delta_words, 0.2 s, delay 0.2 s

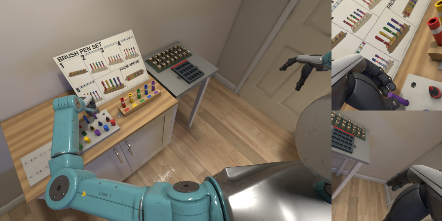R 557 440 492, 0 100 0, -10 0 99, 96, tips 15 -12 123, 21 106 124, 4 106 125. L -323 660 429, 0 100 -1, 18 -1 -98, 13, tips 15 -33 125, 24 -61 126, 7 -61 125. Base. Camera 742, 5 82 56, 100 -6 0

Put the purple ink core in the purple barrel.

R right 0 L down 3 tipaway 0 close 13t500492500i500510500m500508500 B500500500
